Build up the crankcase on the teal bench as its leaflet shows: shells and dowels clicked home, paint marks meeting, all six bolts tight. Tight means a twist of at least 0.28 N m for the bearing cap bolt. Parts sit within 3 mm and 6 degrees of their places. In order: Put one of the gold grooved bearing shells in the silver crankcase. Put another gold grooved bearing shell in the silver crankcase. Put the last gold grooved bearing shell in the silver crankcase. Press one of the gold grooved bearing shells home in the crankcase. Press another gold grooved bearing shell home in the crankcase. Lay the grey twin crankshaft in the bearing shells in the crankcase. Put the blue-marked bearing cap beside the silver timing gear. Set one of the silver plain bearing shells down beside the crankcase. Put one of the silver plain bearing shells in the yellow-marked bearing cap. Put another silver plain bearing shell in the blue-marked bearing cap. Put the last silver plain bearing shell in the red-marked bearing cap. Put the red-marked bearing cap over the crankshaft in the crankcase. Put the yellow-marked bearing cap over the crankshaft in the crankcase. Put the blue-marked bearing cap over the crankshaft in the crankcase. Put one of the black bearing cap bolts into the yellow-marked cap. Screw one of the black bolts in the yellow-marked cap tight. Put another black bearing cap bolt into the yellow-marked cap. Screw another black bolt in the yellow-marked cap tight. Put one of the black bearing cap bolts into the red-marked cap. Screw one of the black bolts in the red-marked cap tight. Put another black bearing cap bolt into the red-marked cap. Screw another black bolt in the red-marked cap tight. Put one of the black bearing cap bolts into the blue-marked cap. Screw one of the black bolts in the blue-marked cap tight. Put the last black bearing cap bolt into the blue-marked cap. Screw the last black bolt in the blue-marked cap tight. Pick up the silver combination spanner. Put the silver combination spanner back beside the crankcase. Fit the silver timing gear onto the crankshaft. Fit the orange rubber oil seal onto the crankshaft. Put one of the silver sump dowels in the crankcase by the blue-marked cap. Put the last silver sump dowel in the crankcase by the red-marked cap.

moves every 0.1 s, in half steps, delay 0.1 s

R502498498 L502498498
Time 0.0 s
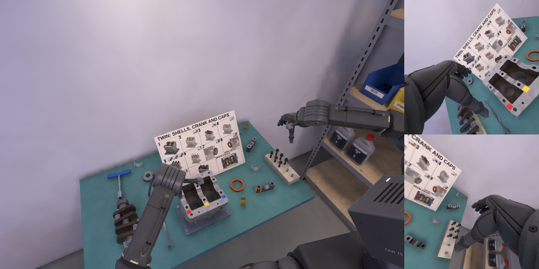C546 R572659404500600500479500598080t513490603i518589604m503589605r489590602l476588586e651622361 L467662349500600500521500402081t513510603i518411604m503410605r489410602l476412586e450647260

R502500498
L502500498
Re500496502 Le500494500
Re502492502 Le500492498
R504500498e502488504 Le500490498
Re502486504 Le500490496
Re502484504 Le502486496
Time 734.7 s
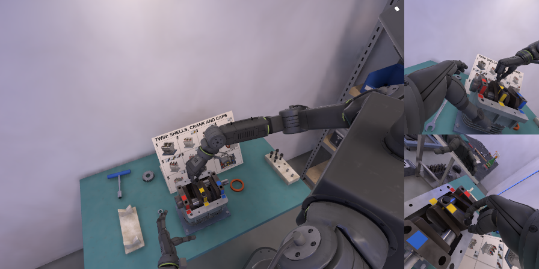C546 R482688369500600500415500447000t502531604i524549604m506538558r492534552l482533548e573636396 L468687324550535579578520441081t512525595i518396595m503396596r490396593l476399575e473619234

Rt509506499
Ri496493498
Rt508506499
Rt508507498i497493497
Rt509508498i497493497
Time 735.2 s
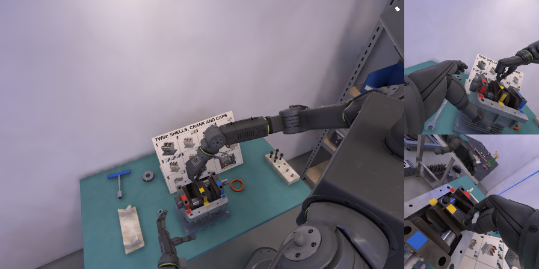C546 R482687369500600500415500447000t506531605i519548605m506538558r492534552l482533548e573636396 L468687324550535579578520441081t512525595i518396595m503396596r490396593l476399575e473619234

Rt509508497i497492496
Ri497491496
Rt508510496
hold
Rt503500500i498500500
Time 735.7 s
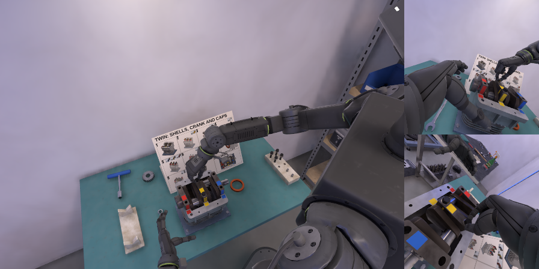C546 R482688369500600500415500447002t511529605i514551605m506538558r492534552l482533548e573636396 L468687324550535579578520441081t512525595i518396595m503396596r490396593l476399575e472619234

Rt502497500i498503500
Rt502496500i499504500
Rt499497500i501503500
Rt494499500i505501500
R502500500t490502500i509498500
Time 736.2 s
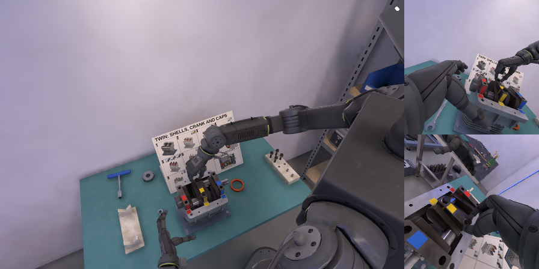C546 R482688370500600500415500447008t513526605i513555605m506538558r492534552l482533548e573636396 L468687324550535579578520441081t512525595i518396595m503396596r490396593l476399575e473619234

Rt490505500i510495500
Rt494506499i506494499
Rt501508499i500492498
Rt507510499i496490498
Rt509510498i495490497
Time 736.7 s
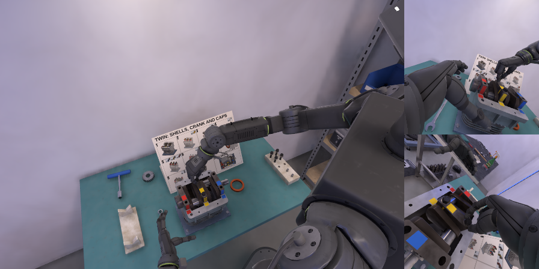C546 R482688369500600500415500447000t503533604i523548604m506538558r492534552l482533548e573636396 L468687324550535579578520441081t512525595i518396595m503396596r490396593l476399575e473619234

Rt509506499i496493498
Ri496494497
Ri496493497
Rt508507498i496493497
Rt508508497i496492497
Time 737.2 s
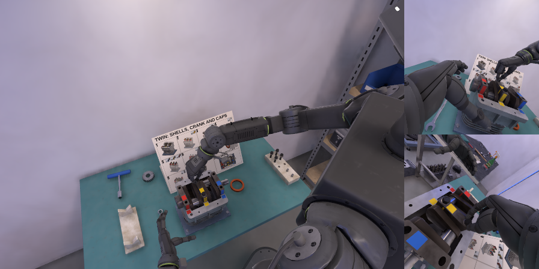C546 R482688369500600500415500447000t506531605i519549605m506538558r492534552l482533548e573636396 L468687324550535579578520441081t512525595i518396595m503396596r490396593l476399575e473619234

Rt509509497
Ri497491496
Rt508510496
Ri500490497
Rt502499499i500501500
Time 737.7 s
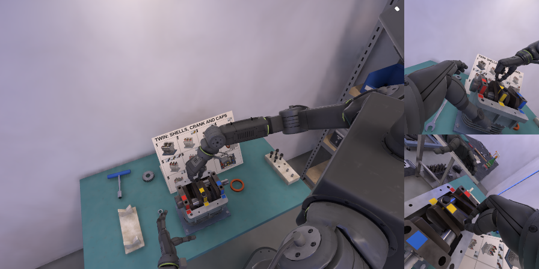C546 R482688369500600500415500447002t512529605i513551605m506538558r492534552l482533548e573636396 L468687324550535579578520441081t512525595i518396595m503396596r490396593l476399575e472619234

Rt501496500i500504500
Rt500496500
Rt496498500i503502500
Rt491501500i507499500
Rt489504500i510496500
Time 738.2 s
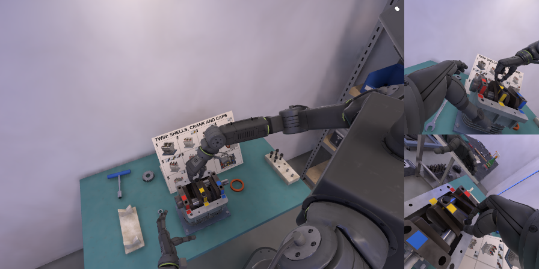C546 R482688370500600500415500447008t512525604i514555605m506538558r492534552l482533548e573636396 L468687324550535579578520441081t512525595i518396595m503396596r490396593l476399575e473619234

Rt492506500i508495500
Rt498507499i502494499
Rt505509499i497491498
Rt509510498i495490497
Rt509506500i496493498
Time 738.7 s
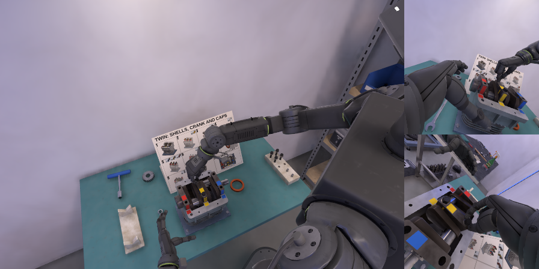C546 R482688369500600500415500447000t504533604i522547605m506538558r492534552l482533548e573636396 L468687324550535579578520441081t512525595i518396595m503396596r490396593l476399575e473619234

Rt508505499
Rt508506499i496493497
Rt508506498
Rt509507497i496492496
Rt509508497
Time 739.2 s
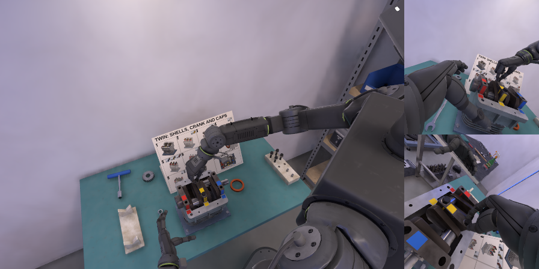C546 R482688369500600500415500447000t506532604i519549605m506538558r492534552l482533548e573636396 L468687324550535579578520441081t512525595i518396595m503396596r490396593l476399575e473619234

Rt509509497i497491497
hold
Rt509510497
Rt506499500i498501500
Rt506496500i498503499
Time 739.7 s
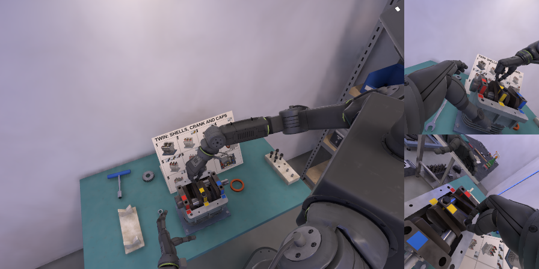C546 R482688369500600500415500447001t507530604i515551606m506538558r492534552l482533548e573636396 L468687324550535579578520441081t512525595i518396595m503396596r490396593l476399575e473619234

Rt506495500i498504499
Rt500497500i501502499
Rt494500500i506500500
Rt490503500i510497500
Rt490505500i509495500
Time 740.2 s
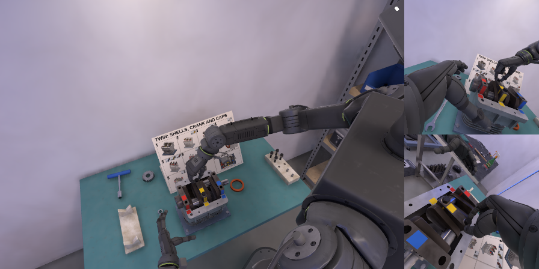C546 R482688370500600500415500447008t508525604i517554605m506538558r492534552l482533548e573636396 L468687324550535579578520441081t512525595i518396595m503396596r490396593l476399575e472619234

Rt495506500i504494500
Rt502508499i499492499
Rt508510499i496490498
Rt509510498i495490497
Rt509506499i496493497
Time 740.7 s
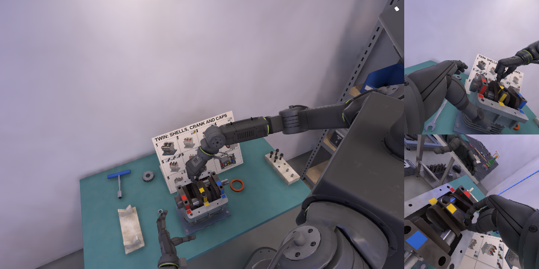C546 R482688369500600500415500447000t504533604i522548605m506538558r492534552l482533548e573636396 L468687324550535579578520441081t512525595i518396595m503396596r490396593l476399575e472619234

Ri496493497
hold
Rt508507498i496492497
Rt509508497
Ri496492497
Rt509509496i497491496
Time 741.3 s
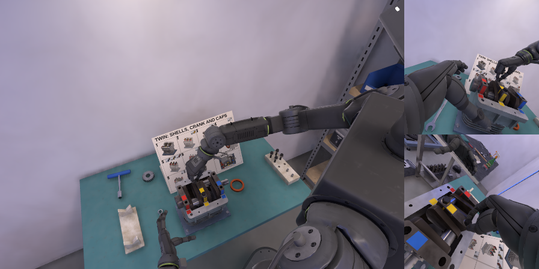C546 R482688369500600500415500447000t506531604i517549605m506538558r492534552l482533548e573636396 L468687324550535579578520441081t512525595i518396595m503396596r490396593l476399575e473619234

Rt509510497
hold
Rt507506498i501494498
Rt507499499i500501499
Rt505495500i499504500
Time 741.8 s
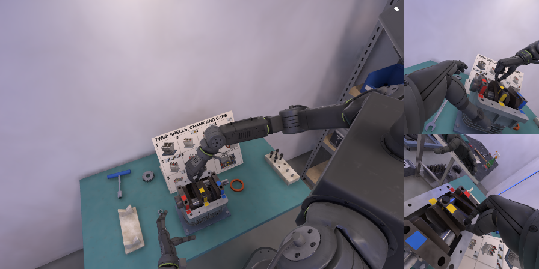C546 R481688370500600500415500447002t509530604i513551605m506538558r492534552l482533548e573636396 L468687324550535579578519441081t512525595i518396595m503396596r490396593l476399575e473619234

Ri499504500
hold
hold
Rt499499500i501500500
Rt499500500i500499500
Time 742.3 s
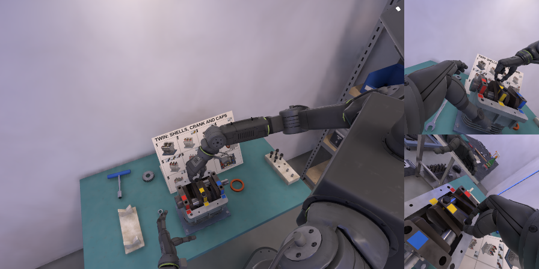C546 R482688369500600500415500447009t513525604i512555605m506538558r492534552l482533548e573636396 L469687324550535579578520441081t512525595i518396595m503396596r490396593l476399575e473618234

Rm500500501r500500502l500500501
Rt500499500m499500502l500499502
hold
Rt500497500i500502500r500500502
Rm500500501
R502500500
hold
R504500500m500499501
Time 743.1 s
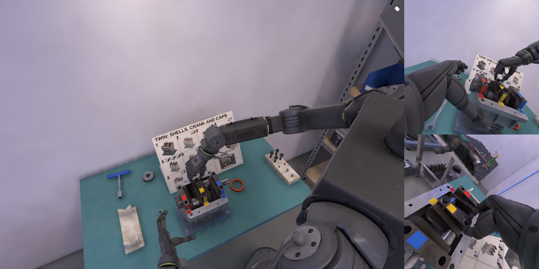C546 R482688369500600500415500447012t512522604i513556605m505538561r492534555l482532550e573636396 L468687324550535579578520441081t512525595i518396595m503396596r490396593l476399575e473619234

R504500500
hold
R504502500m500499501
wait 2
R502500500
hold
R502500500
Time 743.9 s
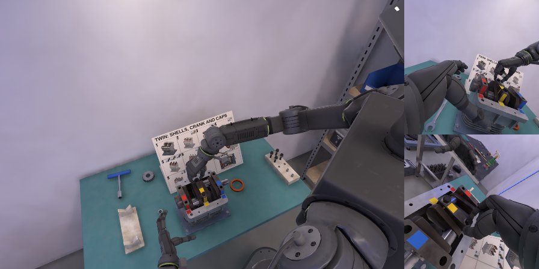C546 R482689369500600500415500447012t512522604i513557605m505536563r492534555l482532550e573636396 L468687324550535579578520441081t512525595i518396595m503396596r490396593l476399575e473619234

hold
hold
R504500500
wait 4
R502496500
R502494500
R502492500
hold
R504494500
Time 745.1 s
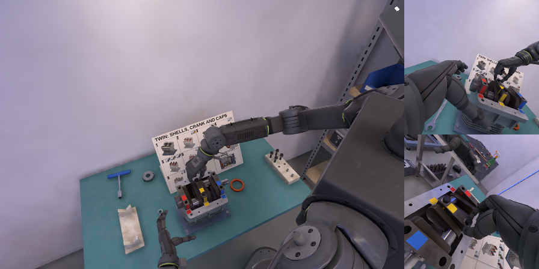C546 R482688369500600500415500447012t512522604i513557605m505536563r492534555l482532550e573636396 L468687324550535579578520441081t512525595i518396595m503396596r490396593l476399575e473619234

hold
hold
hold
Rt500502500i500498500
Rt500504500i500496500
Ri500496500
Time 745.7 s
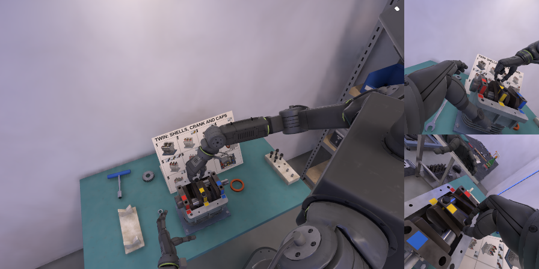C546 R482688369500600500415500447010t512523604i513556605m505536563r492534555l482532550e573636396 L468687324550535579578520441081t512525595i518396595m503396596r490396593l476399575e473619234

Rt500503500i500495500
Rt500503500i500497500
Ri500501500
Rt500499500i500497499
Rt501504499i501492498m500500499
Rt501509497i502487496m500500497r500500497l501501498
Rt501512496i502485495
R504498502m500500497
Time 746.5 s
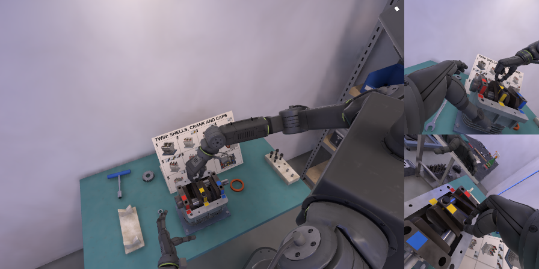C546 R482688369500600500415500447005t513527604i513552605m505536562r492534555l482532550e573636396 L468687324550535579578520441081t512525595i518396595m503396596r490396593l476399575e473619234

Rm500500497r500500498l500500498
Rt501507498i502490497r500500498
Rt501508498i502489497m500500497r499500498l500500498
R504498500t501510497i502487496r499500498l500500498
Rt501508498i502488496m500500497r500500498
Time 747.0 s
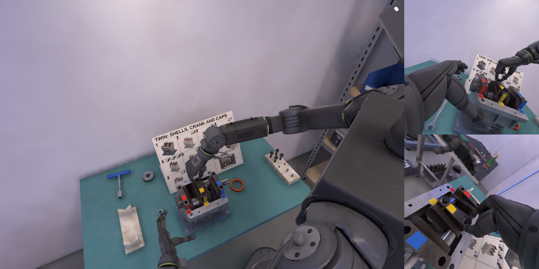C546 R482688369500600500415500447004t513528604i513552605m505537557r492534551l482533546e573636396 L468687324550535579578520441081t512525595i518396595m503396596r490396593l476399575e472619234

Rt501510497i502487495r500501498l500501498
Rt501511497i502486495m500500498
Rm500501498r500501499
R502498500r500501499l500501499
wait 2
R504498500t501507498i502490497
Rt501504499i501494498m500500501
Rr500500501l501500501
Rm500500502
Rl500499501
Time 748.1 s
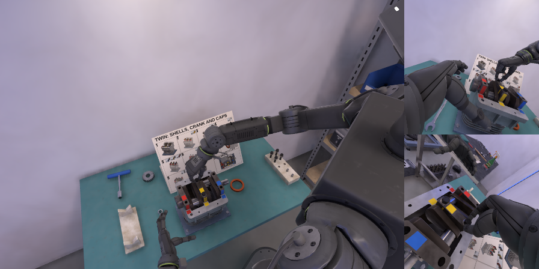C546 R481688369500600500415500447005t513527604i513551605m506538553r492536548l482535543e573636396 L468687324550535579578520441081t512525595i518396595m503396596r490396593l476399575e473619234

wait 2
R504498500500508500500
R504498500500520500500
R504498500500530500500
R502498500500536500500
R502498500500540500500
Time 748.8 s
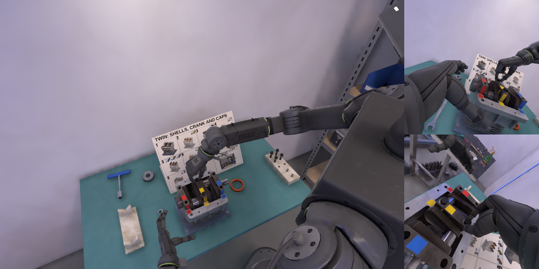C546 R482688369500600500411501454005t513527604i513551605m506538555r492536548l482534544e574637396 L468687324550535579578520441081t512525595i518396595m503396596r490396593l476399575e473619234

R502498500500540502500t501506498i501492498r500500501
R504498498500540502500t501507498i501491498r499500500
R504500498500540502500t502509497i502491497m500500499r500500499l501501499
R502500500500542500500t503510497i502490496
R502500500500542500500t503511497i502489496r500501499l500501499
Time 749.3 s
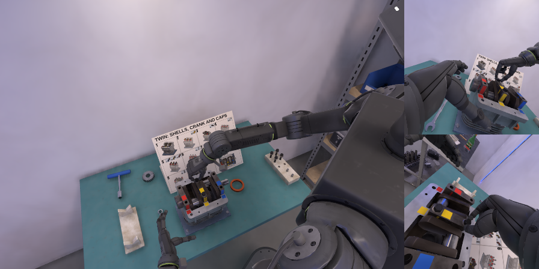C546 R481688369500600500402500481004t512527604i513550605m506538554r491536548l482534544e577641393 L468687324550535579578520441081t512525595i518396595m503396596r490396593l476399575e473619234

R502498500500540500500t502512496i501488496m500500499
R504498500500540500500
R504498500502540500500t503512496r500500499
R504498500502540500500i502489496
R504498500502540502500
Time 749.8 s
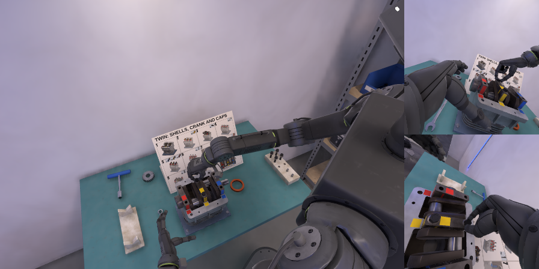C546 R481688369501600500401501510003t511528604i513549605m506538553r491536547l481535543e577645387 L468687324550535579578520441081t512525595i518396595m503396596r490396593l476399575e472619234

R504498500500540502500t506511497
R504500500500542500500
R502500500500542500500
R504500500502534500500
R504498500500490500500t508512496
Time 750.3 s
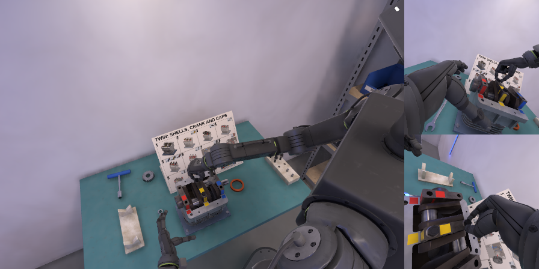C546 R481688369500600500408500538003t509528604i514549605m506538553r492536547l481535543e576649381 L468687324550535579578520441081t512525595i518396595m503396596r490396593l476399575e472619234

hold
hold
hold
hold
Rt505507498i501493498
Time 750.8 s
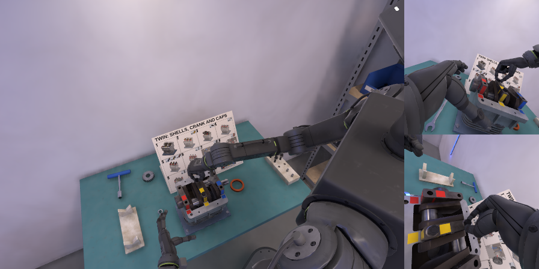C546 R481688369500600500406500534003t511528604i514549605m506538553r492536547l481535543e577648381 L468687324550535579578520441081t512525595i518396595m503396596r490396593l476399575e472619234

Rt501501500i500499500
Rt500499500i500501500
Rt500499500i500501500
Rt500498500i499502500
Rt500497500
Ri500502500
Rt500499500
Rt501500500i500502500m500500502r500499502l500499502
Ri499502500m500499506r500499503
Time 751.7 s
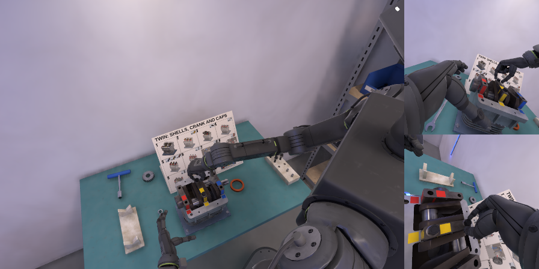C546 R482688369500600500406500534009t510524604i514553606m506538553r492536547l481535543e577648381 L468687324550535579578520441081t512525595i518396595m503396596r490396593l476399575e472619234

Rt502499501i499502500m500498506r500498506l501498505
Rm500500505l501499503
Rm500500504r500500503
Rt501500500m500500502r500500502l500500501
Rm500500502r500500502l500500501
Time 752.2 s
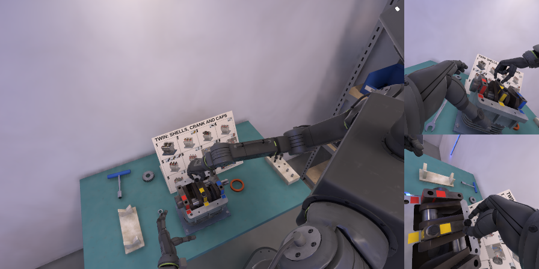C546 R481688369500600500406500534011t512523605i513556606m506536560r492534553l482533547e577648381 L468687324550535579578520441081t512525595i518396595m503396596r490396593l476399575e472619234

Rl500500501
Rl500500501
Rr500500501l500500502
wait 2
R502498500500492500500
R502498500500468500500
R502500500500444500500
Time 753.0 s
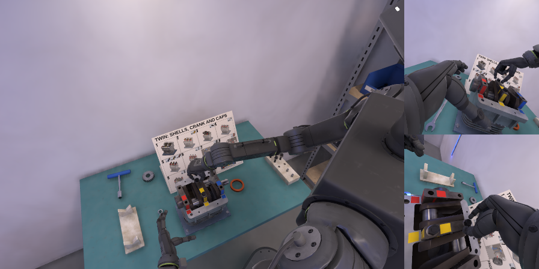C546 R481688369500600500406500533010t513523605i513556606m506536562r492534555l482533550e577648382 L468687324550535579578520441081t512525595i518396595m503396596r490396593l476399575e472619234

R504500502500428500500
R504498504500422500500
R504498504498420500500
R502496502498420502500
R502496502498422502500
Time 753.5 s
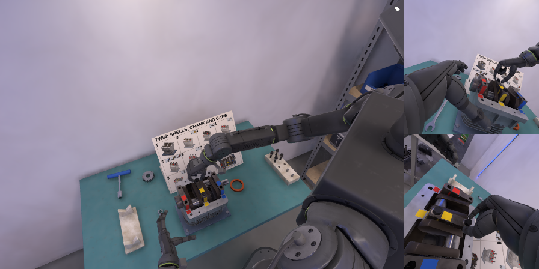C546 R482688369501600501402501481010t513523605i513556606m506536562r492534555l482533550e577642391 L468687324550535579578520441081t512525595i518396595m503396596r490396593l476399575e472619234

R502496502498422502500
R502496502498428500500
R502496502498448500500
R500496500
hold
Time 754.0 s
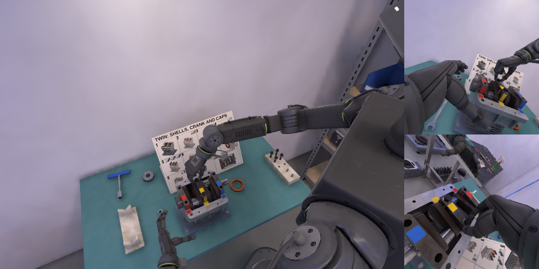C546 R481688370501600500421501438010t513523605i513556606m506536562r492534555l482533550e571635396 L468687324550535579578520441081t512525595i518396595m503396596r490396593l476399575e473619234

hold
R504498500
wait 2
Rt500504500i500496500
Rt500505500i500494500
Rt500505500i500494500
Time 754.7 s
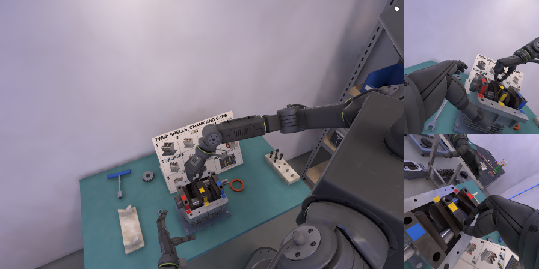C546 R481688370501600500423501436009t513524605i513555606m506536562r492534555l482533550e570635396 L468687324550535579578520441081t512525595i518396595m503396596r490396593l476399575e473619234

Rt500505500i501493500
Rt500503499i501496499
Rt501507498i502491497m500500499r500500499l500500499
Rt501511496i502487495m500500497r500500497l500500498
Rt501512496i502486495l501500498
Rt501512496m500500497l501500498
Rm500500497r500500498l501500498
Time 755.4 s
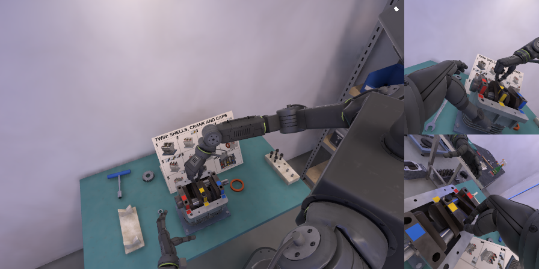C546 R481688370501600500423501436003t512528604i513550606m506536559r492534553l482533548e570635396 L468687324550535579578520441081t512525595i518396595m503396596r490396593l476399575e473619234

Rr500500498
Rt501512496i502486495m500500497r500500498l500500498
Rr500500498l500500498
Rm500500497r500500498
Rr500500498l500500498
hold
Rm500501499r500501498l500501499
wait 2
